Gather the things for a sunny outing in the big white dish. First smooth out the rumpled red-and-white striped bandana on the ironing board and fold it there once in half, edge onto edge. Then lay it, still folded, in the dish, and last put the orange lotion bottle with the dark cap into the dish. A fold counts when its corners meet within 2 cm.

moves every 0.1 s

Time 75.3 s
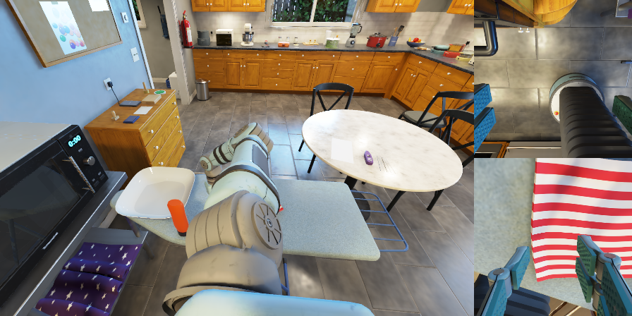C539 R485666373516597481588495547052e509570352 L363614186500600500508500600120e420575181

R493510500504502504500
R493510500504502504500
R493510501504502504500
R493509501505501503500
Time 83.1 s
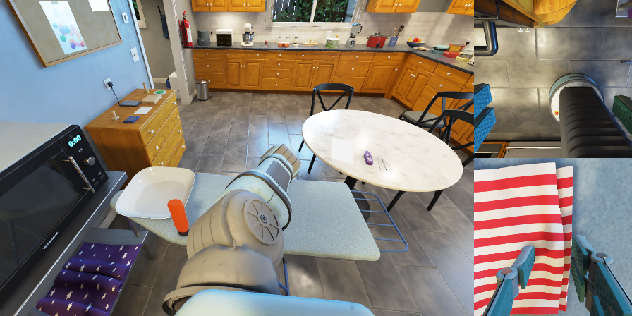C539 R536671398499600507590498543037e526580345 L363614186500600500508500600120e420575181

R497503499500500501480
R495501498
R495501498498500500490
R495501498498500500490
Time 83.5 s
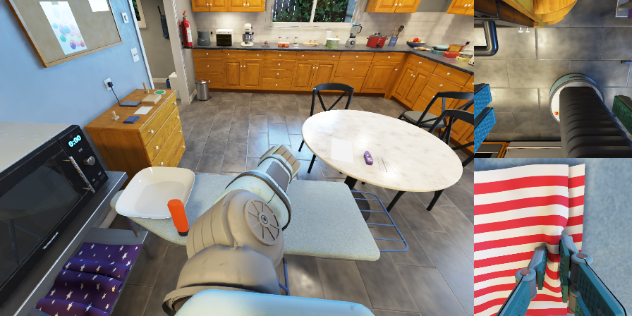C539 R534671398498600505590499543011e526581345 L363614186500600500508500600120e420575181

R496501498498500500493
R496501498499500499495
R497499498499500499500
R497491498497500501500
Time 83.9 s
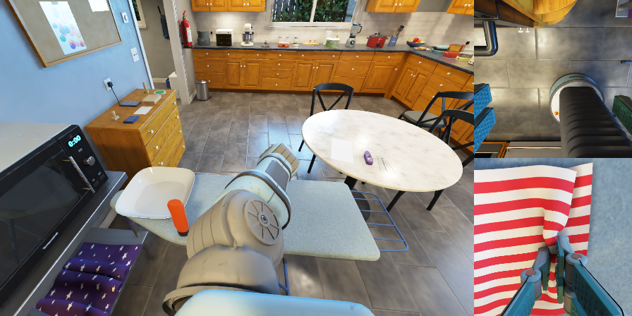C539 R533671397499600504590499543006e525580345 L363614186500600500508500600120e420575181

R497485499496500502500
R500487500497500502490
R503493501499500500500
R507501503502500498500
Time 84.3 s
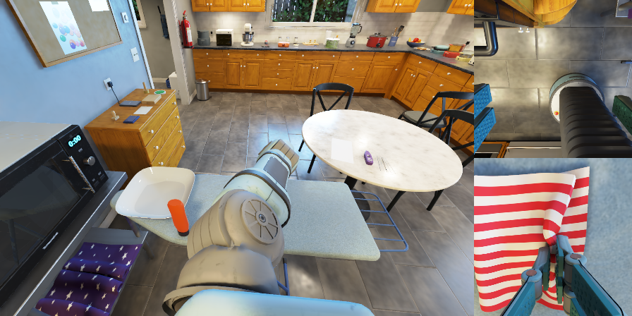C539 R533667397498600501590501543005e525578346 L363614186500600500508500600120e420575181

R509506504504500497518
R506505502
R503502501
hold
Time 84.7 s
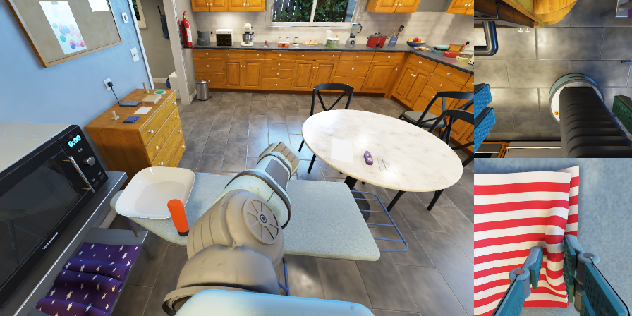C539 R535669398500600504590498543023e525579346 L363614186500600500508500600120e420575181

R501500500501500500516
R503499501501500498500
R507497503501500497525
R508496504501500497500
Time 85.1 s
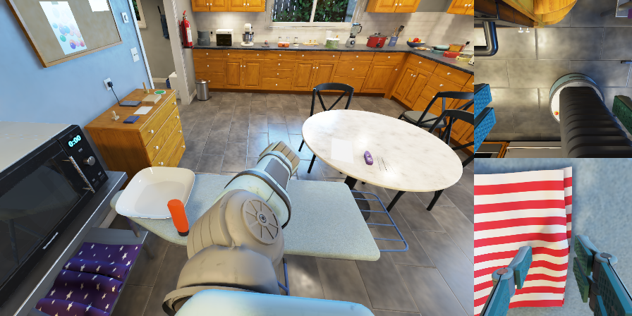C539 R537668399503600505590495543054e525579346 L363614186500600500508500600120e420575181

R507494503500500496513
R500483501496501495500
R490474499491501494500
R476483493490501496500
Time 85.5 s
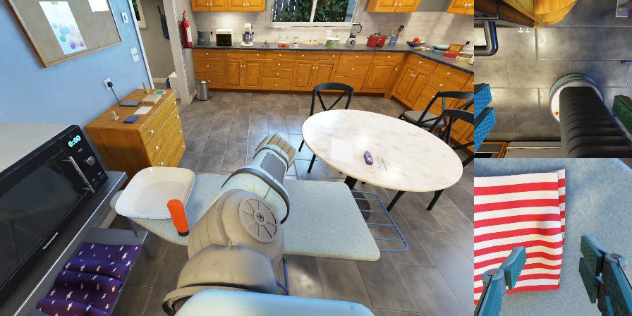C539 R535661399509600498590492543060e522575348 L363614186500600500508500600120e420575181

R465497487491501498497
R460505482492501499500
R457506481492500499495
R457505479492500499500
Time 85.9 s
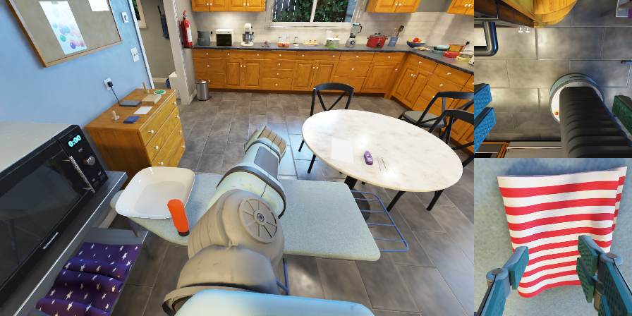C539 R519663392512598487590494543054e517571351 L363614186500600500508500600120e420575181

R460503480493500499500
R475501487
R489499494
hold
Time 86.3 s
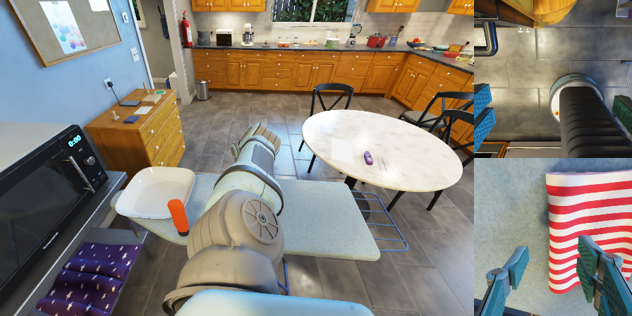C539 R511663388514598483590495543054e514570352 L363614186500600500508500600120e420575181

hold
R502506500502500501500
R502511499504499501500
R502514498505499501500
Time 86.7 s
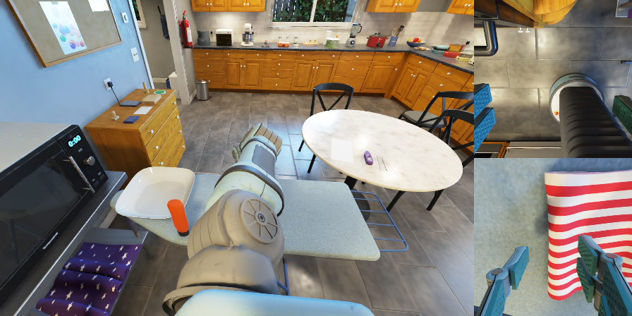C539 R511666388513598486590495544054e514570352 L363614186500600500508500600120e420575181

R502513499505500500500
R502513499506500500500
R502512499506500501491
R504508500504500502500
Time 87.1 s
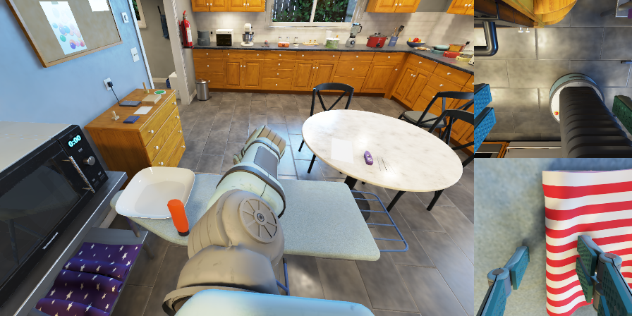C539 R512672387512599494590492543048e517571351 L363614186500600500508500600120e420575181

R505502502502500502484
R505500502501500502500
R505501502501499503489
R505501502501500503500
